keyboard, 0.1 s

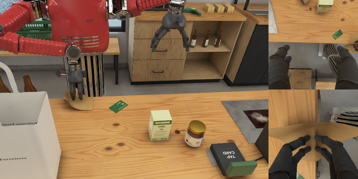R -253 719 873, 3 98 -20, -13 21 97, 10, tips 19 -15 146, 18 11 145, -18 12 145, -18 -14 146. L 175 422 871, 0 100 0, -99 0 -12, 126, tips 18 74 147, 18 -74 147, -18 -74 147, -18 74 147. Camera 730, 3 60 80, 100 -5 0

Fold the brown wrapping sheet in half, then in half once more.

R> f1 k4 z2
